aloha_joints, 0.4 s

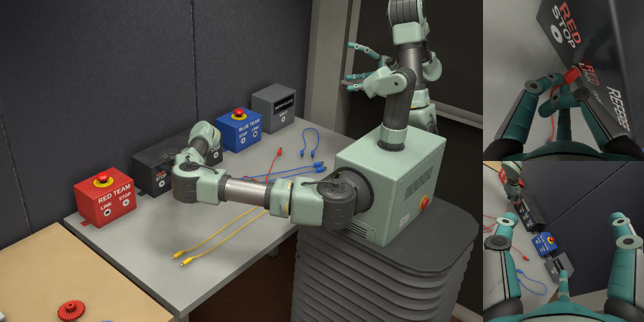R joints 161 4 106 142 26 140 38, 347 -311 386, 83 56 -7, 54 -75 36, 142, tips 0 -82 147, 71 41 147, -71 41 147. L joints 90 32 -94 90 -141 84 39, 659 167 53, 49 0 -87, 87 0 49, 16, tips 0 -28 103, 9 -3 148, -10 -3 148. Torso joints 279. Base. Camera -476 1109 1027, 58 -63 -53, -73 -68 1
[1.566, 0.560, -1.639, 1.566, -2.459, 1.468, 0.675, 0.11, 0.000, -0.028, 0.103, 0.009, -0.003, 0.148, -0.010, -0.003, 0.148, 2.811, 0.068, 1.855, 2.478, 0.458, 2.452, 0.666, 1.00, 0.000, -0.082, 0.147, 0.071, 0.041, 0.147, -0.071, 0.041, 0.147, 0.279, 0.000, 0.000, 0.000]

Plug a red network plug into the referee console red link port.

[1.568, 0.560, -1.636, 1.562, -2.465, 1.463, 0.676, 0.19, 0.000, -0.028, 0.101, 0.017, -0.007, 0.148, -0.018, -0.007, 0.148, 2.812, 0.069, 1.855, 2.479, 0.457, 2.451, 0.665, 1.00, 0.000, -0.082, 0.147, 0.071, 0.041, 0.147, -0.071, 0.041, 0.147, 0.279, 0.000, 0.000, 0.000]
